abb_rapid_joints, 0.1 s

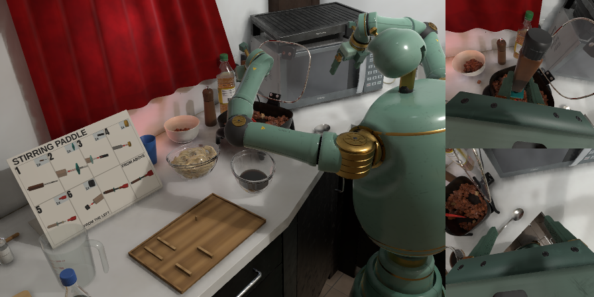R joints 126 46 -77 123 145 -136 -38, 441 -202 1194, 48 -12 -87, -26 -96 -1, 98. L joints 104 34 -72 94 83 -76 61, 660 98 1191, 76 -35 -55, -41 -91 0, 26. Torso joints 291. Base. Camera -498 1090 1801, 69 -51 -51, -63 -77 -8
T_ROB_R: MoveAbsJ [126.3,45.9,-77.3,122.7,144.8,-136.3,-38.4], vmax, fine, tool0;
T_ROB_R: g_MoveTo 98.4;
T_ROB_L: MoveAbsJ [104.4,34.0,-72.1,94.3,83.2,-76.1,60.6], vmax, fine, tool0;
T_ROB_L: g_MoveTo 26.3;
Set_torso [290.7];
Set_base [0.0,0.0,0.0];

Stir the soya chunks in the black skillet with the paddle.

T_ROB_L: MoveAbsJ [103.8,31.8,-71.4,88.1,83.0,-73.5,55.2], vmax, fine, tool0;
T_ROB_L: g_MoveTo 0.2;
Set_base [0.0,0.1,0.0];
